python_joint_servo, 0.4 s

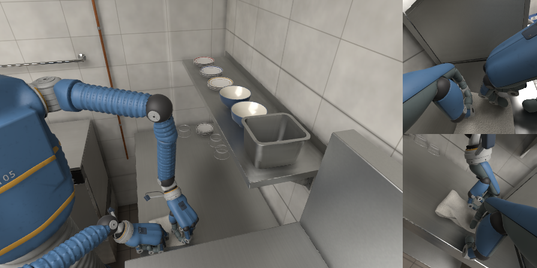R joints 51 -1 77 79 16 49 -118, 473 280 856, 2 3 -100, 69 73 4, 13, tips 30 48 176, 31 104 178, 11 70 119, -19 64 106. L joints 93 21 -6 99 -42 49 15, 560 387 857, 1 -18 -98, -99 16 -4, 0, tips 30 -64 174, 34 -84 179, 11 -72 101, -18 -69 90. Torso joints 560. Camera 1019 -175 2003, -42 70 -58, 86 52 0
right.servo_j([0.884, -0.024, 1.343, 1.386, 0.283, 0.864, -2.059])
right.gripper.move(0.013)
right.move_thumb(0.030, 0.048, 0.176)
right.move_index(0.031, 0.104, 0.178)
right.move_middle(0.011, 0.070, 0.119)
right.move_ring(-0.019, 0.064, 0.106)
left.servo_j([1.615, 0.358, -0.108, 1.724, -0.732, 0.852, 0.253])
left.gripper.move(0.000)
left.move_thumb(0.030, -0.064, 0.174)
left.move_index(0.034, -0.084, 0.179)
left.move_middle(0.011, -0.072, 0.101)
left.move_ring(-0.018, -0.069, 0.090)
torso.move(0.560)

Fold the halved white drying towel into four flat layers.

right.servo_j([0.884, -0.025, 1.342, 1.381, 0.287, 0.864, -2.061])
right.gripper.move(0.014)
right.move_thumb(0.030, 0.047, 0.176)
right.move_index(0.031, 0.104, 0.179)
left.servo_j([1.616, 0.351, -0.102, 1.716, -0.727, 0.841, 0.258])
left.move_thumb(0.032, -0.078, 0.168)
left.move_index(0.037, -0.068, 0.169)
left.move_ring(-0.018, -0.069, 0.089)
